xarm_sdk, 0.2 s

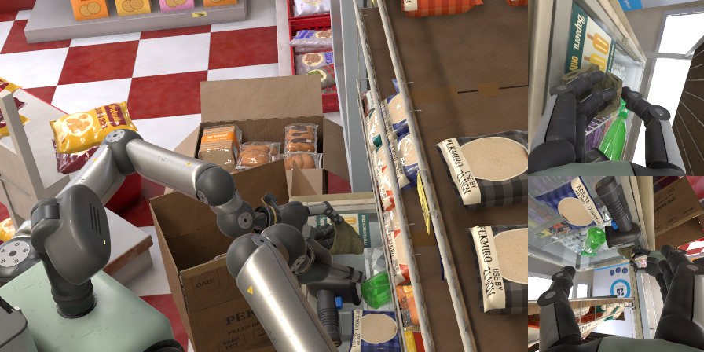R 413 -217 1007, 57 23 -79, -38 93 0, 122, tips 0 -71 145, 23 69 147, 0 69 147, -23 69 147. L 620 -57 882, 82 -32 -48, 40 -27 87, 3, tips 0 14 147, 23 -24 148, 0 -6 144, -23 -18 149. Camera -379 -1018 2109, 52 60 -61, 69 -71 -11
right.set_servo_cartesian([413.3, -217.5, 1007.2, -179.7, 38.2, -157.5])
right.set_gripper_position(825)
right.move_thumb(0.0, -70.9, 145.0)
right.move_index(23.0, 69.0, 146.8)
right.move_middle(0.0, 69.2, 146.7)
right.move_ring(-23.0, 69.1, 146.8)
left.set_servo_cartesian([619.7, -56.6, 881.7, 118.6, -5.1, 65.7])
left.set_gripper_position(20)
left.move_thumb(0.0, 14.3, 146.6)
left.move_index(23.0, -24.2, 148.5)
left.move_middle(0.0, -6.3, 143.7)
left.move_ring(-23.0, -18.1, 149.1)

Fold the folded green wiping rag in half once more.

right.set_servo_cartesian([413.4, -217.3, 1007.2, -179.7, 38.2, -157.5])
right.set_gripper_position(821)
right.move_thumb(0.0, -70.8, 145.1)
right.move_index(23.0, 68.9, 146.9)
right.move_middle(0.0, 69.1, 146.8)
right.move_ring(-23.0, 69.1, 146.9)
left.set_servo_cartesian([616.6, -47.7, 879.7, 118.2, -2.2, 67.7])
left.set_gripper_position(0)
left.move_thumb(0.0, 9.2, 144.8)
left.move_index(23.0, -22.7, 147.7)
left.move_middle(0.0, 0.9, 140.4)
left.move_ring(-23.0, -16.4, 148.3)
